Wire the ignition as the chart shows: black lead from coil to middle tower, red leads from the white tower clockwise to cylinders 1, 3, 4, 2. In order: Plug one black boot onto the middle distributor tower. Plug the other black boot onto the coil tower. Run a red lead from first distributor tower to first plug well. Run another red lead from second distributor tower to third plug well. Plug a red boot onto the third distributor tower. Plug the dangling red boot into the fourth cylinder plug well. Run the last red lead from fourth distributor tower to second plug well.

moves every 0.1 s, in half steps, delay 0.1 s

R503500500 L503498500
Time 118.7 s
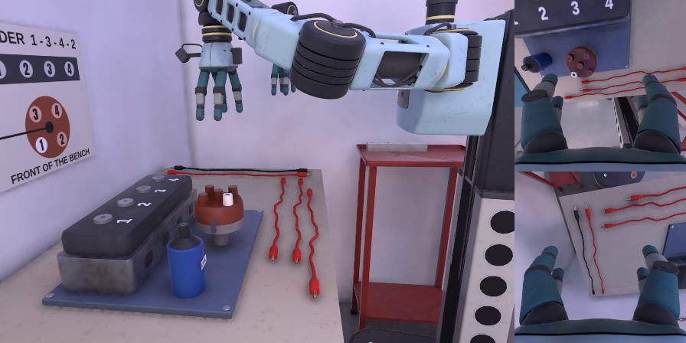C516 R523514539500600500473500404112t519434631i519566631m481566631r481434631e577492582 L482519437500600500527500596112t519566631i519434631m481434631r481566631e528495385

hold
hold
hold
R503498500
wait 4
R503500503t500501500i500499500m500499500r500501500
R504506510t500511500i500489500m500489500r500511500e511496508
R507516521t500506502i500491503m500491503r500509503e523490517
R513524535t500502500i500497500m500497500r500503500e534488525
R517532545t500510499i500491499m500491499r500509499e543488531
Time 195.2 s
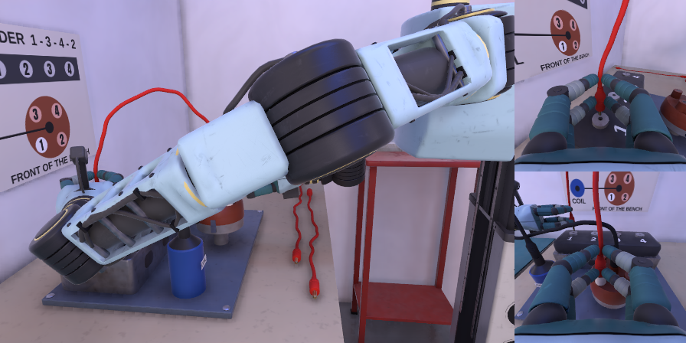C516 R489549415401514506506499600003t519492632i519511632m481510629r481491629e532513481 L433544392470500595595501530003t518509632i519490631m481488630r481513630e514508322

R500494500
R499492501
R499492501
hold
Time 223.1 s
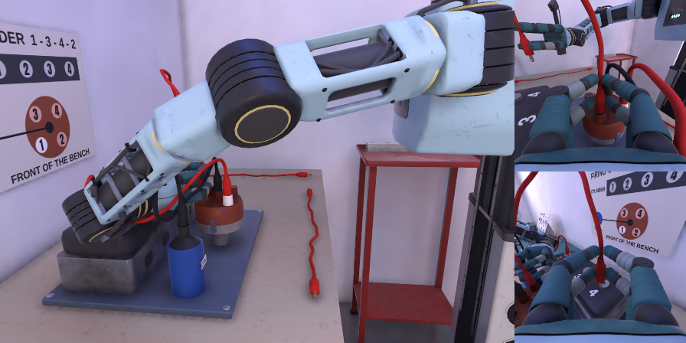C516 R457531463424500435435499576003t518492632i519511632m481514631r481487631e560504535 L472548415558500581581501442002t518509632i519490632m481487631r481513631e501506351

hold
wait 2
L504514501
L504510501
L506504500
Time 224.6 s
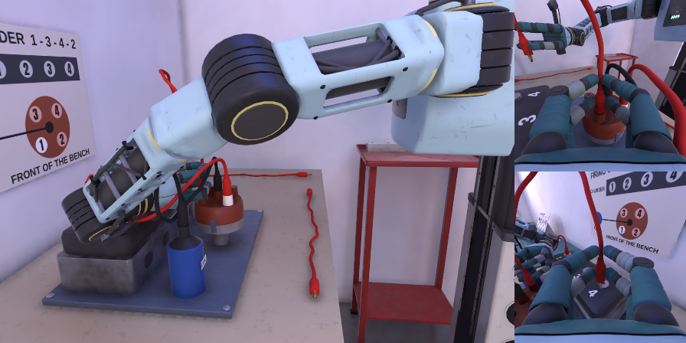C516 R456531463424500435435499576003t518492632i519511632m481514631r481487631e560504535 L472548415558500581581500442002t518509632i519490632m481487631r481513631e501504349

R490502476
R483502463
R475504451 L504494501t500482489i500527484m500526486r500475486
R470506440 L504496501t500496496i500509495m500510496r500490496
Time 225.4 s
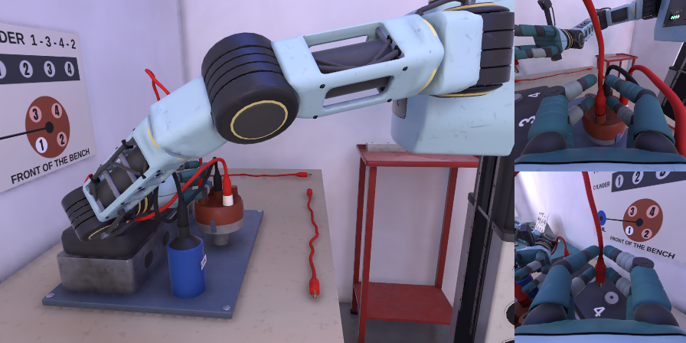C516 R448533449424500435435500576003t518492632i519511632m481514631r481487631e550510525 L472547416558500581581500442019t518518631i519483631m481482631r481519631e501504349

R465534435500500500500 L481496471i500498500m500499500r500501500
R468538438 L476488462
R477542447 L474480458
R484538456 L476474459t501500500
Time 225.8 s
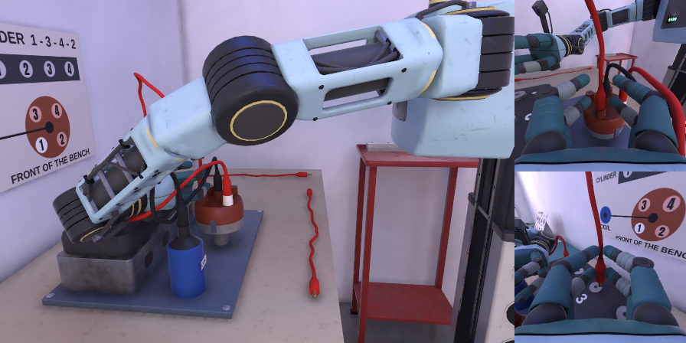C516 R443538441424500435435500576003t518492632i519511632m481514631r481487631e545512518 L470547413558501581581500442030t518524631i519478631m481479631r481522631e500504350

R490532470 L483474466i500504499m500503499r500496499
R494524480 L488478475t500490497i500517494m500517494r500483494
Lt500497500i500500501m500500501r500501500e503514503
R500506494 Lt500495499i500507498m500507498r500493498
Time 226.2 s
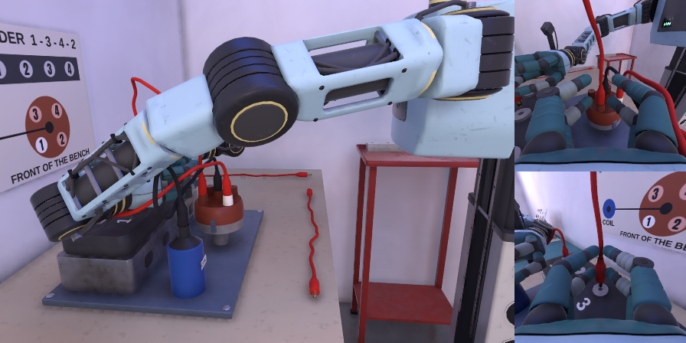C516 R440544435424500435435500576003t518492632i519511632m481514631r481487631e541516511 L466543407558501582582500442016t519519629i519487628m481487628r481513628e500505350

Lt500503502i500492503m500492503r500508503
hold
Lm500493502r500507502
hold
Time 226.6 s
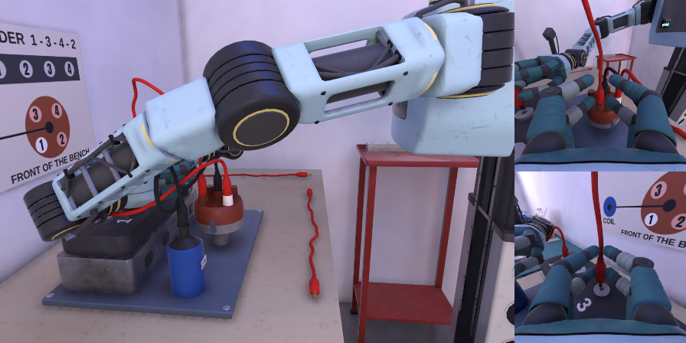C516 R440544434424500435435500576003t518492632i519511632m481514631r481487631e541515510 L466543406558501581581500442021t519520631i519483631m481483630r481517630e501506349

hold
Li500499500
R504498501
R506498503 L506496503
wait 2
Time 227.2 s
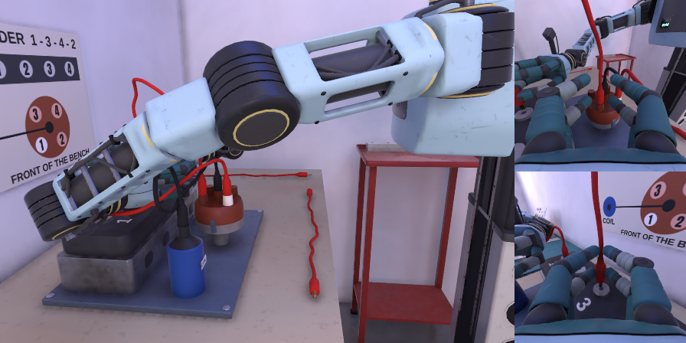C516 R440544434424500435435500576003t518492632i519511632m481514631r481487631e541515510 L466542406558501581581500442025t519521631i519479631m481480631r481520631e501506349

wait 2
R501500501
R500502503
R499504501
R501504501
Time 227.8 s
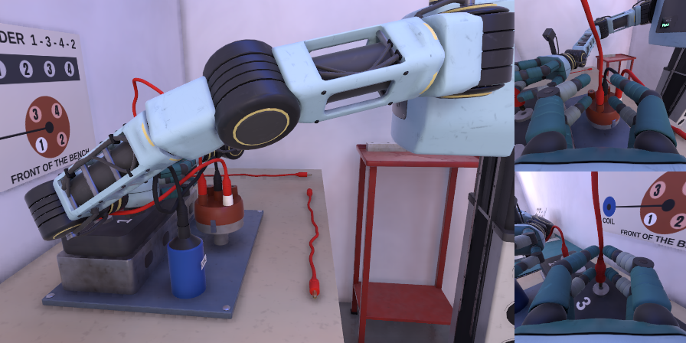C516 R440544435424500435435500576003t518492632i519511632m481514631r481487631e541515510 L466542406558501581581500442025t519521631i519479631m481479631r481521631e501505349

R503506500
R504508501
R503510500
R503510500
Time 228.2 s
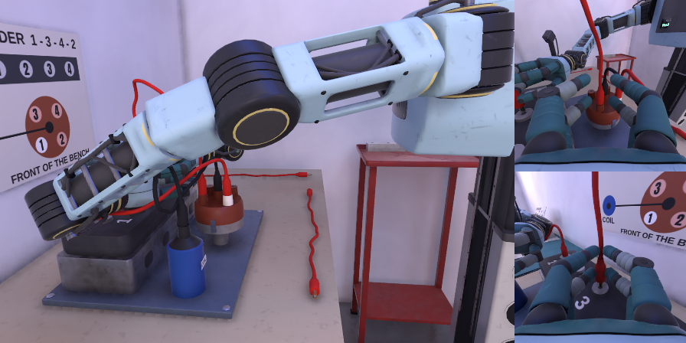C516 R440545435424500435435500576003t518492632i519511632m481514631r481487631e541516510 L466542406558501581581500442025t519521631i519479631m481479631r481521631e501505349

R503508500
hold
hold
hold
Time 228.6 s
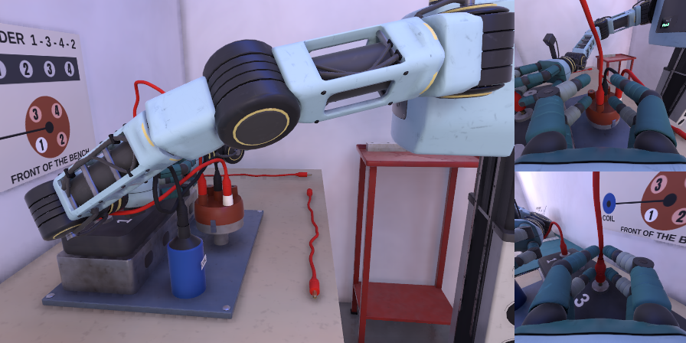C516 R440547435424500435435500576003t518492632i519511632m481514631r481487631e541516509 L466542406558501581581500442025t519521631i519479631m481479631r481521631e501505349

R503502503t500517492i500478489m500480491r500519492
R503506503t500524486i500468480m500470483r500529483
R503512503t500526484i500465477m500467480r500532480
R504514501
R504518501
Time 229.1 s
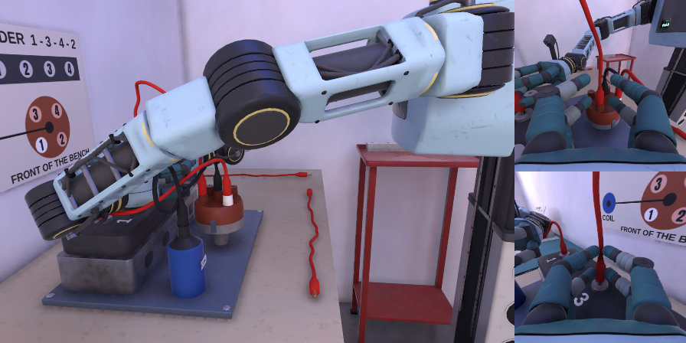C516 R440547435424500435435500576003t518492632i519511631m481513631r481487630e541516509 L466542406558501581581500442025t519521631i519479631m481479631r481521631e501505349

R504520501
R504520501
R504522501
R504522501
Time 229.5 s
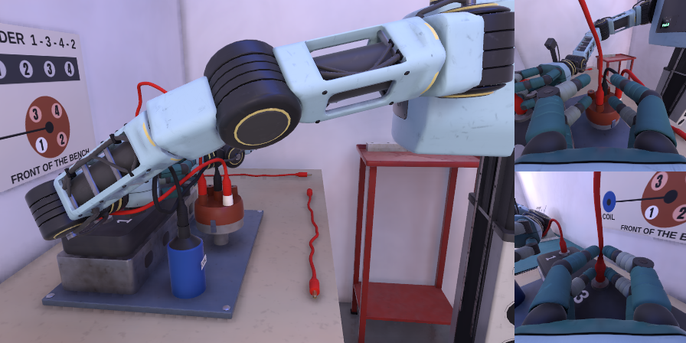C516 R440549435424499435435500576003t518492632i519511631m481513631r481487630e540517508 L466542406558501581581500442025t519521631i519479631m481479631r481521631e501506349

R504522501
hold
hold
hold
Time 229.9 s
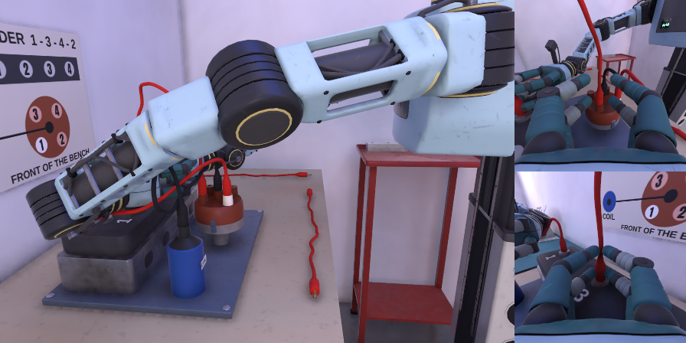C516 R440550435424499435435500576003t518492632i519511631m481513631r481487630e540518507 L466542406558501581581500442025t519521631i519479631m481479631r481521631e501506350

hold
R504516501
hold
R503520503
hold
R503520503
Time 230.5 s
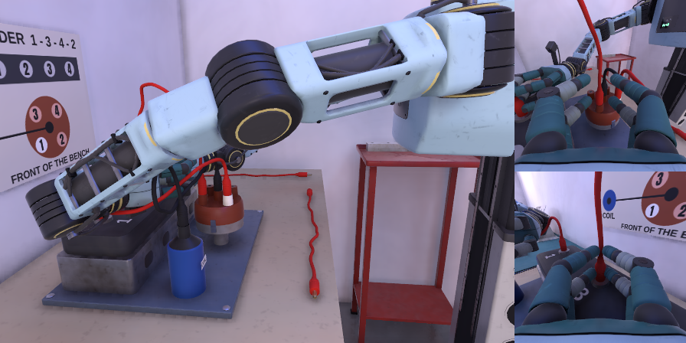C516 R440550435424498435435500576003t518492632i519511631m481513631r481487630e540518507 L466542406558501581581500442025t519521631i519479631m481479631r481521631e501506350

hold
R503520503
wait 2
R503516503
R503510503
R503504503
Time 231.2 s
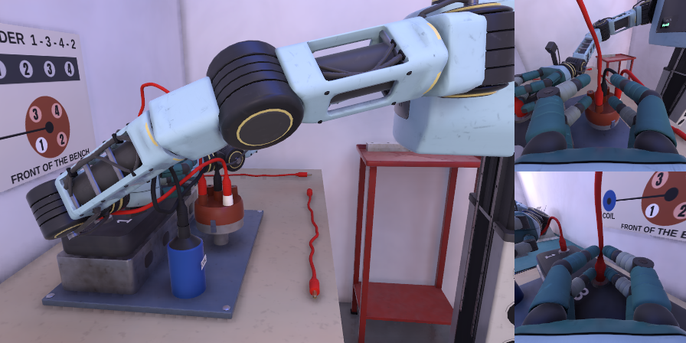C516 R440550435424498435435500576003t518492632i519511631m481513631r481487630e540518507 L466542406558501581581500442025t519521631i519479631m481479631r481521631e501506350

R503500503
R503496503
R503494503
hold
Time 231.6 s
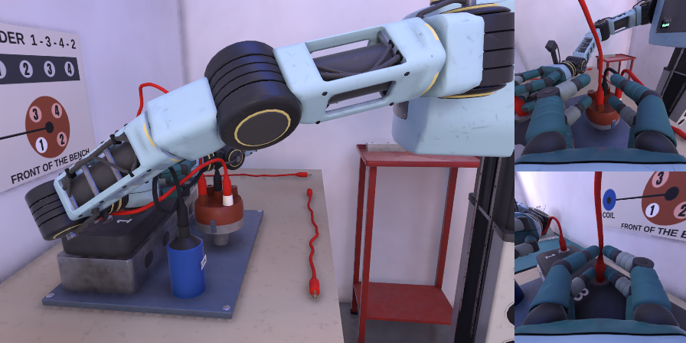C516 R440550435424500435435500576003t518492632i519511631m481513631r481487630e540518508 L466542406558501581581500442025t519521631i519479631m481479631r481521631e501506349

hold
hold
R504492501
R504490501
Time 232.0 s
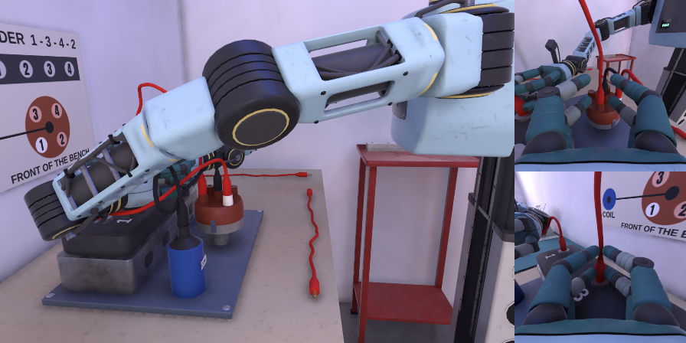C516 R440550435424500435435500576003t518492632i519511631m481513631r481487630e541517508 L466542406558501581581500442025t519521631i519479631m481479631r481521631e501505349

hold
Rr500531481
R506492503t500519489i500473484m500475486r500525487
R506494503t500505496i500490495m500490496r500510496
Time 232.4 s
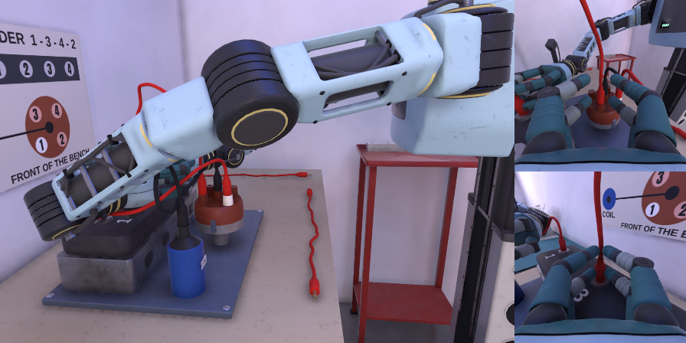C516 R440550435424501435435500576003t518492632i519511631m481513631r481487630e541517509 L466542406558501581581500442025t519521631i519479631m481479631r481521631e501505349

Rt500489499i500508499m500506500r500494500
Rt500487499i500511499m500509500r500492500
R504496501t500487500i500512500m500509500r500492500
Rt500495500i500506500m500505500r500495500
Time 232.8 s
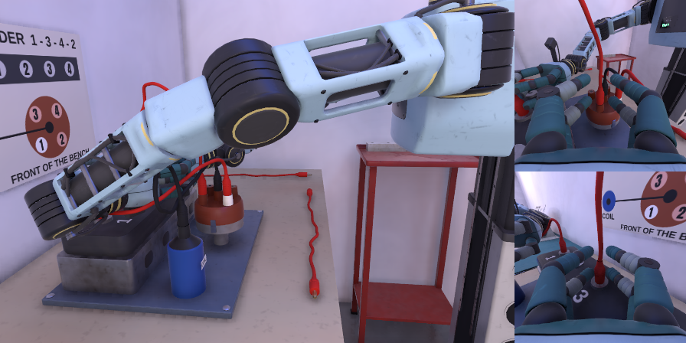C516 R440549435424500435435500576020t518481631i519518630m481518631r481481631e541517509 L466542406558501581581500442025t519521631i519479631m481479631r481521631e501505349

Rm500501500r500499500
R503502500
R509500506
R517498511
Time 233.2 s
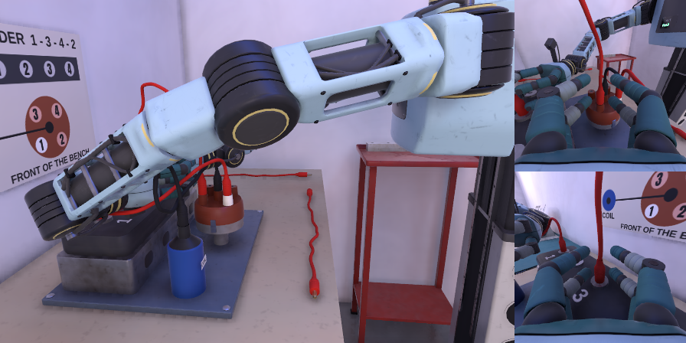C516 R440549435424500435435500576027t518479631i519521630m481521631r481479631e541517508 L466542407558501581581500442025t519521631i519479631m481479631r481521631e501505349

R531490522
R544482535
R559472552501500496500
R567468569503500491500
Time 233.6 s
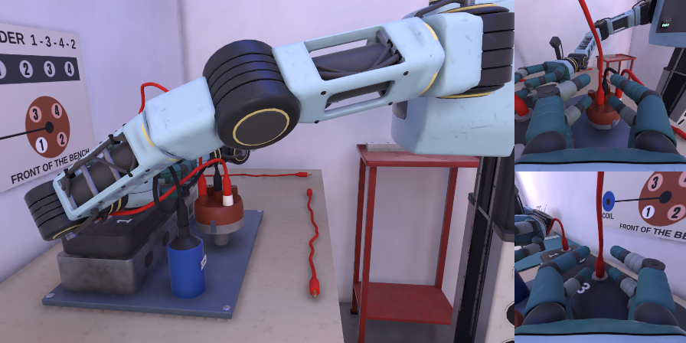C516 R445548440424501435435500576026t518479631i519521630m481521631r481479631e545517516 L466542406558501581581500442025t519521631i519479631m481479631r481521631e501505349

R570476583505502480500
R570490594507502467500
R570498602509506459500
R575502607512506453500e587462577
